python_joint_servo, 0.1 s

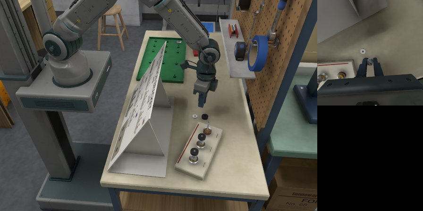R joints 16 43 11 97 -12 42 23, 597 -74 884, 0 0 -100, 37 93 0, 17. Torso joints 540. Base. Camera 504 -849 1546, -8 74 -66, 100 9 -1
arm.servo_j([0.279, 0.747, 0.198, 1.687, -0.207, 0.728, 0.398])
arm.gripper.move(0.017)
torso.move(0.540)
base.move(0.000, 0.000, 0.000)

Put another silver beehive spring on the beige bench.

arm.servo_j([0.232, 0.770, 0.187, 1.717, -0.212, 0.673, 0.444])
arm.gripper.move(0.009)
